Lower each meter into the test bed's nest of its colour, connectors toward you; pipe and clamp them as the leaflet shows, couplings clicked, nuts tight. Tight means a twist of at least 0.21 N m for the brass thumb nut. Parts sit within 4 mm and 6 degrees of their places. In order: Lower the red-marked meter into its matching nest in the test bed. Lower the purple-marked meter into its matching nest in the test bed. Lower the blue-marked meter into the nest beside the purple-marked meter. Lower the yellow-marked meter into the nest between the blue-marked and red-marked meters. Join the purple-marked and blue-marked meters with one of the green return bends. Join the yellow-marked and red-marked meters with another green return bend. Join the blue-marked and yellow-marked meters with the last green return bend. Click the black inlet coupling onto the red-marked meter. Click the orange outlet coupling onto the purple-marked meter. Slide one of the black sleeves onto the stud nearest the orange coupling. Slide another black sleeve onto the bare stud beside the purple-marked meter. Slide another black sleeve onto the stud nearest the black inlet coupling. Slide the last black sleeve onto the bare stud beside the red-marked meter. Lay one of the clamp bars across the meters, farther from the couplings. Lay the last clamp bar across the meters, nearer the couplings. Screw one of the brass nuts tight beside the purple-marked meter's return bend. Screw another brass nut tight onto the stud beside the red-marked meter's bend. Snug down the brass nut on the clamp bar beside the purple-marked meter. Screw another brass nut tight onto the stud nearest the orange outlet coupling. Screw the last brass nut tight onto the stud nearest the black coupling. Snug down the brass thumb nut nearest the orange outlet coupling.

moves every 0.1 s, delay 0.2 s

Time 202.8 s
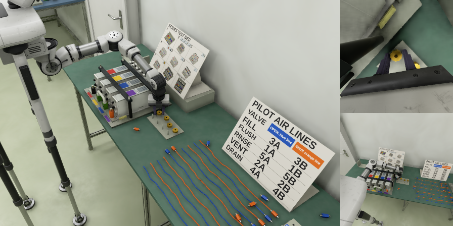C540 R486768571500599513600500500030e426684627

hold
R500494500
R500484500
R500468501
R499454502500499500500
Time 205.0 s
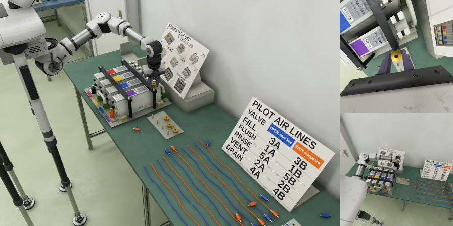C540 R479728584496599512594500534029e413662636

R500512499
R501510499
R500509500
R500508500
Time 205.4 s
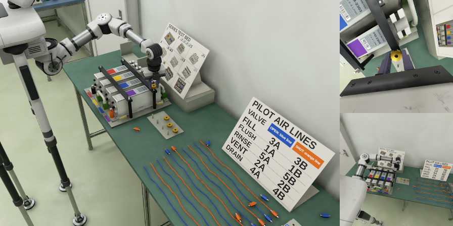C540 R479731583496599513594500534029e414664636

hold
R500502500
hold
hold
R500500500
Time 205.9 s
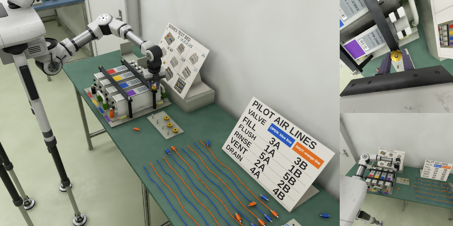C540 R479734583496599512594500534029e414665636

hold
hold
hold
R500500500500500500510
R500500500500500500508
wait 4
R500500500498500500500
R500501499494500498500
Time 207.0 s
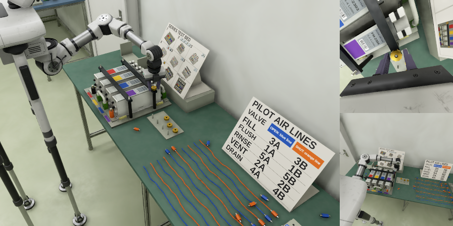C540 R479734583496599512594500534037e414665636

R500501499491500497500
R500500500492500497500
R500499500494500498500
hold
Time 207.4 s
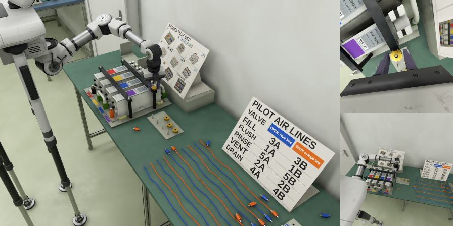C540 R479734583498600506594500534037e412666639

hold
hold
R500500500500500500463
hold
hold
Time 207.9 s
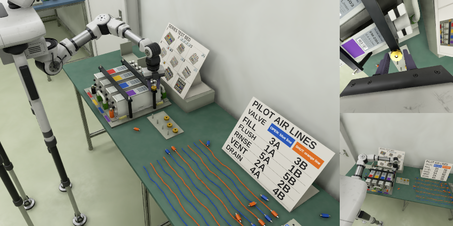C540 R479734583500600500594500534037e411667642

hold
hold
hold
R500501500500509500500
R500502500500531500500
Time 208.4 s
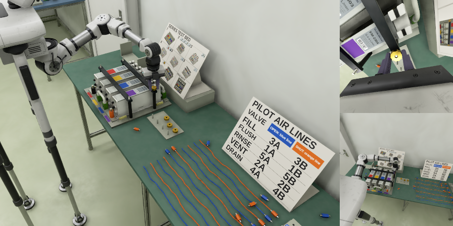C540 R479734583500600500594500534029e411667642

R500503499500551500500
R500503499500560500500
R500503500499561501500
R500503500499561501500
